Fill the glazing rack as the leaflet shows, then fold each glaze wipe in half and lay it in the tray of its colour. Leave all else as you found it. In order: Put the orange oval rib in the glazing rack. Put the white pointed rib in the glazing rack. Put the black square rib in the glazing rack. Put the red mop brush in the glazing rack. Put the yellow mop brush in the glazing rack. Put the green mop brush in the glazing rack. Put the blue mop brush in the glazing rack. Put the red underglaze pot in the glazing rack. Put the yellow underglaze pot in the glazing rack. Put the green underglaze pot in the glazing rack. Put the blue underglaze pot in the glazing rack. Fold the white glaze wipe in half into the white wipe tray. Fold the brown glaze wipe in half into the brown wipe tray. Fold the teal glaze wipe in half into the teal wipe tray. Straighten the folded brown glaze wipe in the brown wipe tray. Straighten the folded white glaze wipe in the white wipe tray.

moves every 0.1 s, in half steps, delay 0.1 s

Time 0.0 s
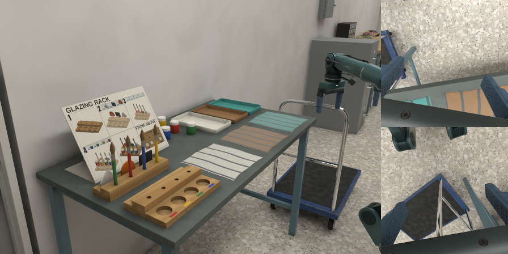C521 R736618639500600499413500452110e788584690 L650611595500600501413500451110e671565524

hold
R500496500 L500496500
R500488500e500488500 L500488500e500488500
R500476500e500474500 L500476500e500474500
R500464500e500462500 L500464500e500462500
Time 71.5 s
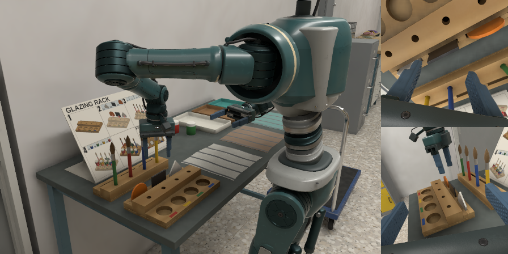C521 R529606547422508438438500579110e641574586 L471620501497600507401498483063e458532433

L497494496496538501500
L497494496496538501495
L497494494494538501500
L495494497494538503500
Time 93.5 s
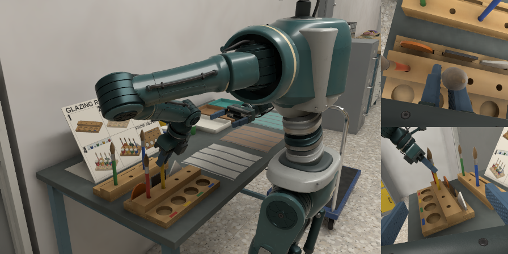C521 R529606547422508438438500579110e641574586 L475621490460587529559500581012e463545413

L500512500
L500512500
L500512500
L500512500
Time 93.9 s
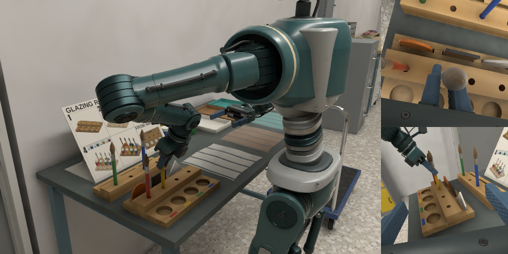C521 R529606547422508438438500579110e641574586 L476624490460587529559500581012e463547413

L500512500
L500512502
L500512502
L500512500
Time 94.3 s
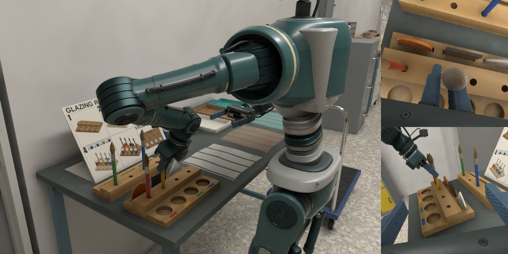C521 R529606547422508438438500579110e641574586 L476626490460587529559500581012e463548414

L500512500
L500510500
L500510500
hold
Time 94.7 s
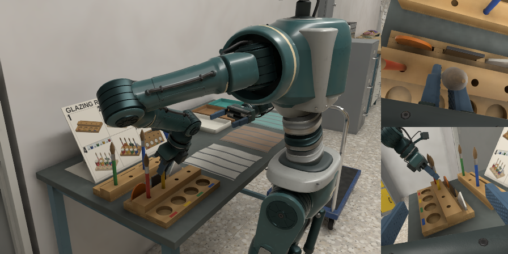C521 R529606547422508438438500579110e641574586 L475629490460587529559500581012e463549415

L500500500
hold
hold
hold
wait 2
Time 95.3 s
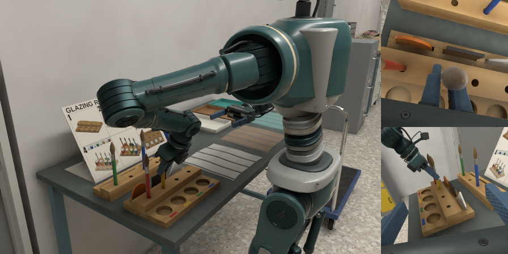C521 R529606547422508438438500579110e641574586 L475629490460587529559500581012e463549415

L500500500500500500532
hold
hold
hold
hold
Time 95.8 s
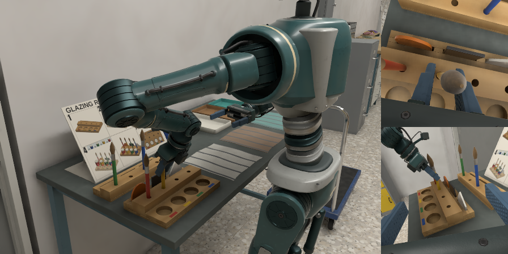C521 R529606547422508438438500579110e641574586 L475629490460587529559500581031e463549415

hold
hold
hold
L505488495497500496500
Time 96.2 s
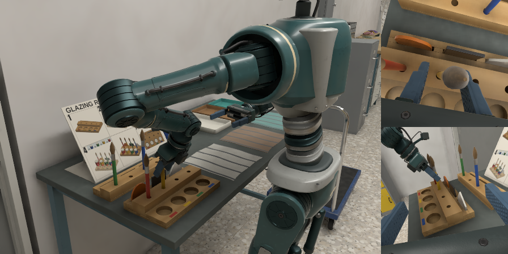C521 R529606547422508438438500579110e641574586 L475629490460587529559500581044e463549415

L512474488495500493500
L519454482492500487500
L521438482487500482500
L514426485484500480500
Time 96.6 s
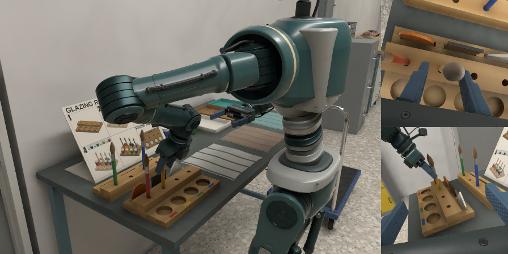C521 R529606547422508438438500579110e641574586 L478624488465590526559500581044e463546413

L503420491487500482500
L493416497487500484500
L486418500487500486500
L466434502492500489500
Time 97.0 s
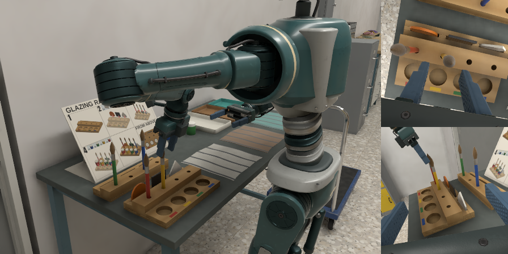C521 R529606547422508438438500579110e641574586 L479607486477596517559500581044e464536409

L443456502
L425480501502500502500
L415496500505500507500
L413508503506500509500
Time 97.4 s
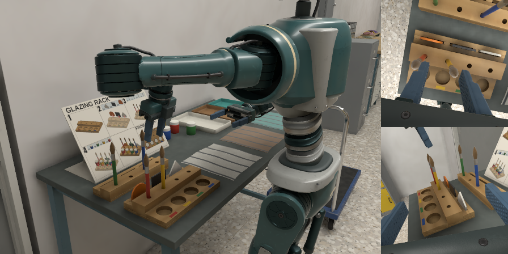C521 R529606547422508438438500579110e641574586 L468597486481597514559500580044e466532405

L418518506508500511503e505502493
L433538513508500513500
L448560519511500514493
L461574521511500514500
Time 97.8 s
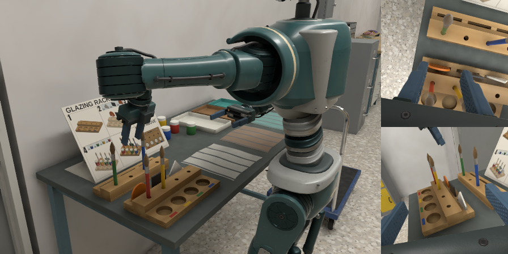C521 R529606547422508438438500578110e642574587 L451603488473594520560500580047e466534404

L465578520511500514494
L467574520510500512500
L470568517508500513500
L478554512508500511500
